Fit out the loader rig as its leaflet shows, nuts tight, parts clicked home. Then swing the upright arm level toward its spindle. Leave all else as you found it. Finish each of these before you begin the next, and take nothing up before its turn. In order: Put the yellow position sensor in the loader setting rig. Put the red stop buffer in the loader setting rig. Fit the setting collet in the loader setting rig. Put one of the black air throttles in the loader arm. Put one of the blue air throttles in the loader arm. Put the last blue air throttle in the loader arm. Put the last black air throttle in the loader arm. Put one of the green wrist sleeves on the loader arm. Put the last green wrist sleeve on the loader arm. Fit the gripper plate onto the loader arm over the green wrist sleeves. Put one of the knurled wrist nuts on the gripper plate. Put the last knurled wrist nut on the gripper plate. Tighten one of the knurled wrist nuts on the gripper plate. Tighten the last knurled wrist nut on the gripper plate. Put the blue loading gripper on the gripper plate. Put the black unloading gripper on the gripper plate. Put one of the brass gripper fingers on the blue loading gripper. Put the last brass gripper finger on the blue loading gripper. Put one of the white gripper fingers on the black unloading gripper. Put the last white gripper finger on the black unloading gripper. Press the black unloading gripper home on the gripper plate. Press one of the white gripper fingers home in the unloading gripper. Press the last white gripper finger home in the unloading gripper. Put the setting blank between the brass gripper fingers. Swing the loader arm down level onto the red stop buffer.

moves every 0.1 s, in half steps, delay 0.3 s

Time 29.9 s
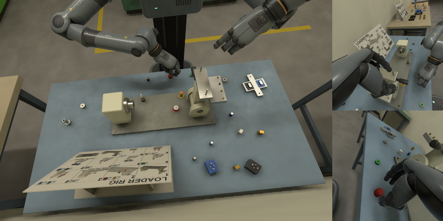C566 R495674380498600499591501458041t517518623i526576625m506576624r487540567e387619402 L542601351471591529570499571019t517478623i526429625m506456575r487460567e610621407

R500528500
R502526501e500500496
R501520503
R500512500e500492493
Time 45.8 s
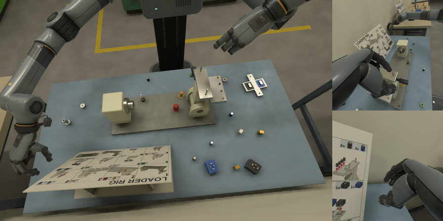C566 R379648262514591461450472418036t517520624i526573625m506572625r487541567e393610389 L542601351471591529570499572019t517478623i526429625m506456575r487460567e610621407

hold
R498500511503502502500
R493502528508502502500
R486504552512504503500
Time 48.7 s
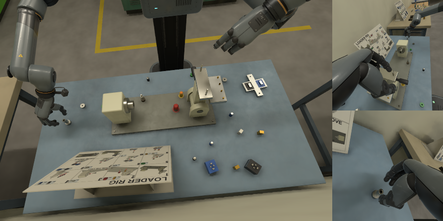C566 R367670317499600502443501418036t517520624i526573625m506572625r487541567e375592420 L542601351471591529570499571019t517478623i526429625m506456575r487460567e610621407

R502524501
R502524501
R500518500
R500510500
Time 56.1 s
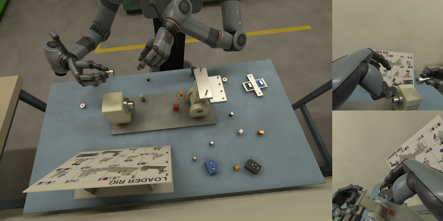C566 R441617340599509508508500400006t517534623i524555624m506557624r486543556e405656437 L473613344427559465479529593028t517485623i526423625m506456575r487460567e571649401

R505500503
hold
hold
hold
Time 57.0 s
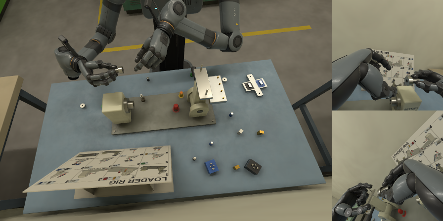C566 R446617341600502510510500400006t517534623i524555624m506557624r486543556e409659438 L470614344427558463476529593028t517485623i526423625m506456575r487460567e569649401

L461510496501498498500e480480475
L467506497e487478474
L474504497e491480479
L481504496e497482482
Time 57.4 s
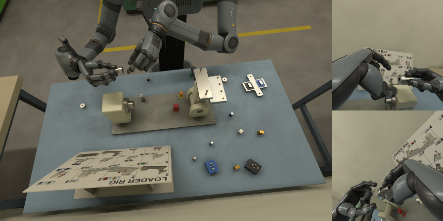C566 R446617341600502510510500400006t517534623i524555624m506557624r486543556e408659438 L462616343428559463475529593028t517485623i526423625m506456575r487460567e563647398

L486502496e500482484
L491502499e502484485
L496502500e505486487
hold
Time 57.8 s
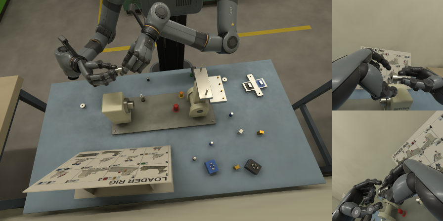C566 R446617341600502510510500400006t517534623i524555624m506557624r486543556e409659438 L457617342428559462475529592028t517485623i526423625m506456575r487460567e562643393

hold
hold
L497498501
hold
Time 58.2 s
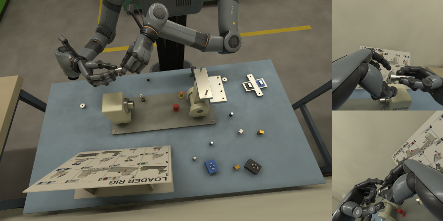C566 R446617341600502510510500400006t517534623i524555624m506557624r486543556e408659438 L456617342428559462475529592028t517485623i526423625m506456575r487460567e563641392

hold
L497500501
hold
hold
hold
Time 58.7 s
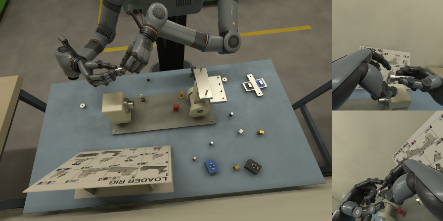C566 R446617341600502510510500400006t517534623i524555624m506557624r486543556e408659438 L456617342428559462475529592028t517485623i526423625m506456575r487460567e562641392

Lt500495500i499506500
hold
Lt500495500i499506500
Lt500496500i499506500
Lt500496500i499506500
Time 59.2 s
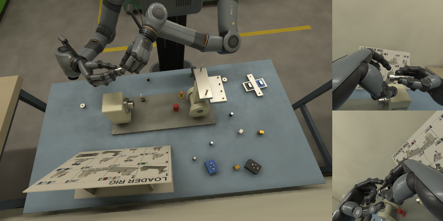C566 R446617341600502510510500400006t517534623i524555624m506557624r486543556e408659438 L456617342428559462475529592025t517482623i526426625m506456575r487460567e562641392

Li499506500
Lt500496500i499507499
Lt500496500i500501499
Lt500496500
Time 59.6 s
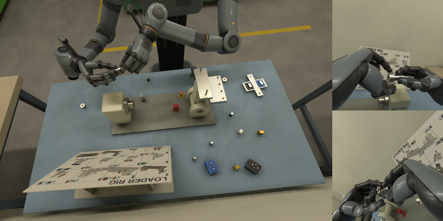C566 R446617341600502510510500400006t517534623i524555624m506557624r486543556e408659438 L456617342428559462475529592016t517477623i525433625m506456575r487460567e562641392

Lt500496500
Lt500496500
Lt500496500i500499500
Lt501493498i500508498m500500499r500500499
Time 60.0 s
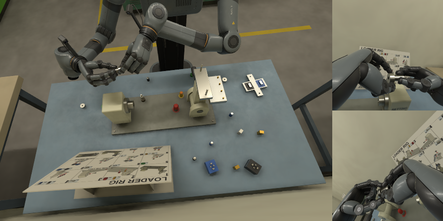C566 R446617341600502510510500400006t517534623i524555624m506557624r486543556e408659438 L456617342428559462475529592012t517473623i525434625m506456575r487460567e562641392

Lt502486496i499517495m500500497r500500497
Lt502479492i498524491
Li498522492m500500497r500500497
Lt503482494i499519493m500500497r500500497
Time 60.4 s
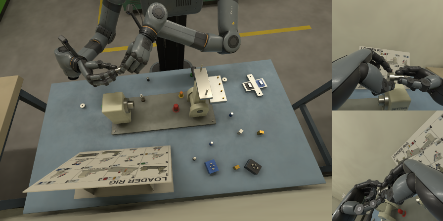C566 R446617341600502510510500400006t517534623i524555624m506557624r486543556e408659438 L456617342428559462475529592008t517470623i525434625m506456574r487460566e562641392

R500498500 Lt503490497i499512496m500500497r500500497
Lt504488497i499514496m500500497r500500497
Rt501509498i500496499m500495498 Li499513496m500500497r500500497
Rt499500500i500499500m500500501 Lt502491498i499509497m500500497
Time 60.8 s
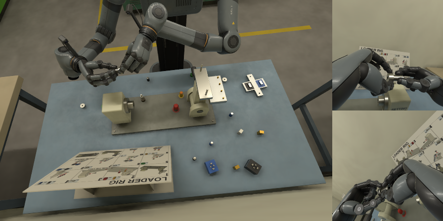C566 R446617341600502510510500400006t517534623i524555624m506557624r486543556e408659438 L456617342428559462475529592007t515470623i525436624m506456570r487460562e562641392

Rt500499500i500501500m500501500 Lt502491498m500500497r500499497
Rt500499500i500502500m500502500 Lm500500497
Rt500499499i500503499m500502499 Lm500499498
Rt500498500i500503500m500502500 Lr500499499
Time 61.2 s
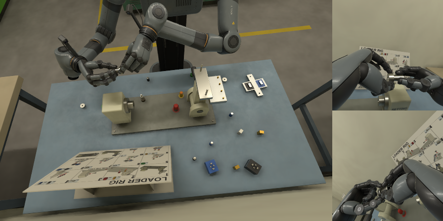C566 R446617341600502510510500400009t516531624i524556624m506559625r486543556e408659438 L456617342428559462475529592008t516471623i525436624m506456566r487459559e562641392

Rt500492500i501510501m500509500r500499504
Ri501511501m500512500r500499505
Rt501496500m500508500r500499505
Rm500502500r500499505 Lm500500499r500499500
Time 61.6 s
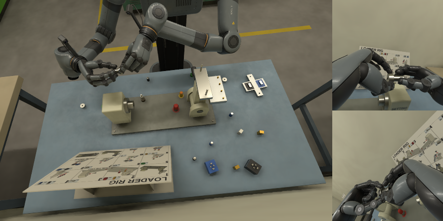C566 R446617341600502510510500400017t516528624i525561624m506563625r487542557e408659438 L456617342428559462475529593008t516470623i525436624m506455564r487458557e562641392

Rr500499505 Lt501495499i500504500
Rr500499504 Lt499503502i500495503m500501511r500502510
Lt499503502i500496503
Lt499502502i500498502
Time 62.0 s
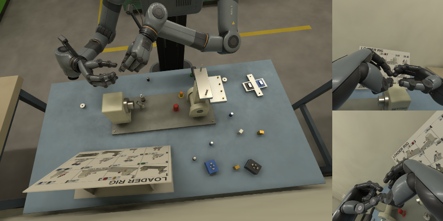C566 R446617341600502510510500400029t517524624i526569625m506570625r487541564e408659438 L456617342428559462475529592000t518461621i524445622m506455563r486457557e562641392

Lt500498501i500502501
Lt500497500i500504500
Lt500496500i500505500
Lt500499500i500502500
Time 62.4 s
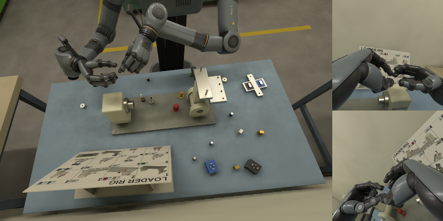C566 R446617341600502510510500400029t517524624i526569625m506570625r487540566e408659438 L456617342428559462475529592000t517463623i524442625m506456574r487460566e562641392

R492500502 L503504499t500509500i501492500
R480502507 L507508500t499516500i501486500
R464508514499500502500 L516516500t500518500i502484500
R450512519500502504500 L523524500t500512500
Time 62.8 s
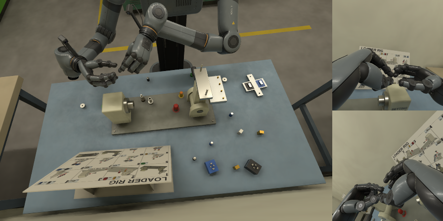C566 R445617341600502510510500400029t517524624i526569625m506570625r487540566e408659438 L456617342428559462475529592000t517462623i524444625m506456575r487460566e562641392

R449514521498506511500 L531534499
R458516520497508517500 L535540499
R471516518496510523500 L536546498504500498500e544510523
R479518516494512527500 L532550497508502498500
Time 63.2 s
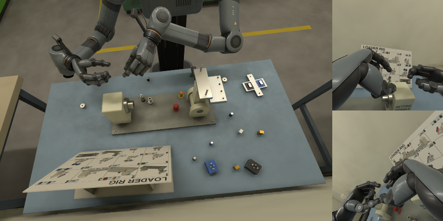C566 R436620344600506507507500400029t517524624i526569625m506570625r487540566e406657442 L461622342428559462475529592020t517479623i526428625m506456575r487460566e568644395

R485520514495514529500 L524550498512504495500
R485520514495514529500 L520548498515504495500
R485520514495514529500 L515548497517502494500
R487518515495514529500 L512548495518504492500e513496501
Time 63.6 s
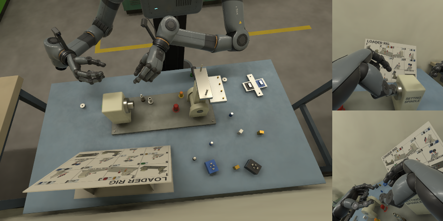C566 R430624348597525498499497400029t517524624i526569625m506570625r487540566e403655449 L467633342429562467477524594021t517480623i526428625m506456575r487460566e576646400

R487518515495514529500 L510548494518504492500
R487520515495514529500 L512548495520504493500
R488520516495514529500 L511548497520504493500
R488520516495514529500 L511548497519504490500e509492496
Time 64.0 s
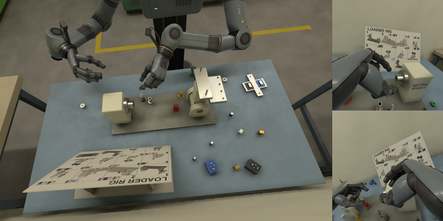C566 R427629350590543488490492401029t517524624i526569625m506570625r487540566e402653455 L470642341431569476480514597021t517480623i526428625m506456575r487460566e578646402

R488520516495514529500 L511548497518504492500
R489522515495514529500 L510546494518504492500
R488520514494514527500 L509542496517504494500
R489518512495512525500e504482541 L508534498515504495500
